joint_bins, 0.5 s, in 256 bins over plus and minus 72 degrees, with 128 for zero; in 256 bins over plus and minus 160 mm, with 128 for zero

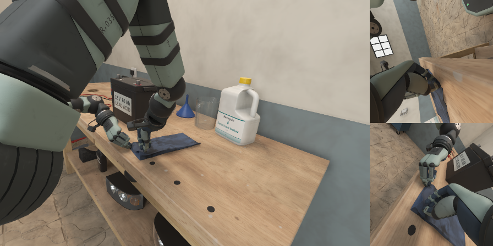R joints 145 13 -23 117 -34 -4 -48, 480 -268 914, -1 1 -100, 85 53 0, 6, tips 13 30 104, 17 49 105, 3 49 105, -11 49 102. L joints 84 -20 53 16 -9 -79 -152, 529 -203 890, 20 -72 -67, 96 28 -1, 0, tips 12 -32 104, 14 -44 104, 6 -37 61, -8 -34 54. Torso joints 682. Camera -51 -383 1216, 94 -2 -35, 1 -100 9

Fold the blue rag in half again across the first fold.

125 131 126 131 127 132 122 20 128 128 128 128 128 128 128 128 128 128 128 128 128 128 128 128 128 128 128 0 128 128 128 128 128 128 128 128 128 128 128 128 128
